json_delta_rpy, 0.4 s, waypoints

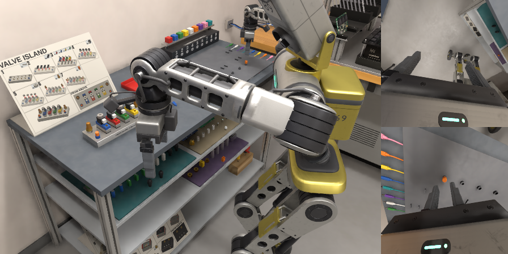R 189 -762 87, 0 0 -100, -1 100 0, 28. L 385 383 317, 0 0 -100, 0 -100 0, 110. Base. Camera 225 938 805, 12 -80 -59, -99 -16 1

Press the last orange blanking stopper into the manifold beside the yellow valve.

{"right": {"position": {"x": 0.6, "y": -0.9, "z": -52.9}}, "left": {"position": {"x": -0.1, "y": -0.3, "z": -0.1}}}
